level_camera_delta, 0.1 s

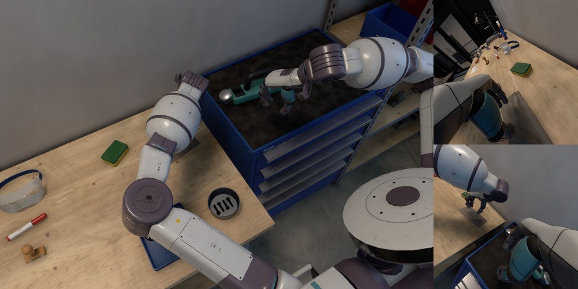R 166 782 701, 0 100 0, -75 0 66, 41, tips 21 28 153, 30 88 154, 6 89 154. L -206 956 698, 0 100 0, 80 0 60, 51, tips 21 -22 153, 30 -93 154, 6 -93 154. Camera 1032, -3 82 57, 100 3 0

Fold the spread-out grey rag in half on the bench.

R500500500500500500501t500499500m500500501 L500503501500500500499t500500500i500500500m500499500
